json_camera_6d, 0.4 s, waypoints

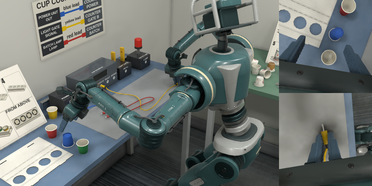R 212 -59 1993, 19 69 70, 84 25 -47, 11. L -280 117 1412, -43 65 62, 44 -44 78, 80. Base. Camera 940, -2 -87 -49
{"right": {"position": [0.212, -0.059, 1.993], "rotation": [0.500, -0.682, 0.533, 0.845, 0.250, -0.473], "gripper": 0.011}, "left": {"position": [-0.280, 0.117, 1.412], "rotation": [-0.784, -0.613, 0.097, 0.443, -0.443, 0.779], "gripper": 0.080}, "base": [0.000, 0.000, 0.000]}

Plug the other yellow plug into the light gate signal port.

{"right": {"position": [0.209, -0.085, 1.980], "rotation": [0.468, -0.691, 0.551, 0.866, 0.233, -0.443], "gripper": 0.000}, "left": {"position": [-0.280, 0.117, 1.412], "rotation": [-0.784, -0.613, 0.099, 0.444, -0.443, 0.779], "gripper": 0.080}, "base": [0.000, 0.000, 0.000]}
